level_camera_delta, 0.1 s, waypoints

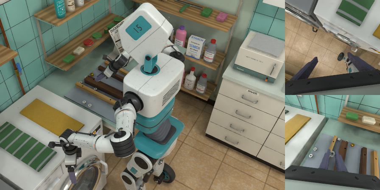R -235 1298 1445, -61 76 21, 33 1 94, 21. L -278 1307 771, 0 100 0, -9 0 100, 128. Base. Camera 2254, 3 71 71, 100 -5 0

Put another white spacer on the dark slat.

R528464565500507500480 L500500500500501500500 B500500500
